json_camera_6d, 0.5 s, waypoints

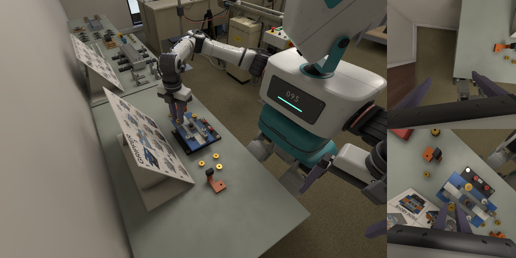R -66 -39 792, 5 68 73, 87 33 -36, 22. L 324 180 418, 5 68 73, -70 -50 51, 128. Base. Camera 651, -5 -68 -73
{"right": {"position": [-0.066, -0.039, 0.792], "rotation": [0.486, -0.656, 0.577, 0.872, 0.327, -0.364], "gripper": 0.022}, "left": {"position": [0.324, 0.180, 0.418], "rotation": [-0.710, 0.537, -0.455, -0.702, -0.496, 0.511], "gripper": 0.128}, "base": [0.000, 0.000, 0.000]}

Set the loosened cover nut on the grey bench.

{"right": {"position": [-0.072, -0.065, 0.774], "rotation": [0.625, -0.591, 0.510, 0.779, 0.431, -0.456], "gripper": 0.000}, "left": {"position": [0.324, 0.180, 0.418], "rotation": [-0.710, 0.537, -0.455, -0.702, -0.496, 0.511], "gripper": 0.128}, "base": [0.000, 0.000, 0.000]}
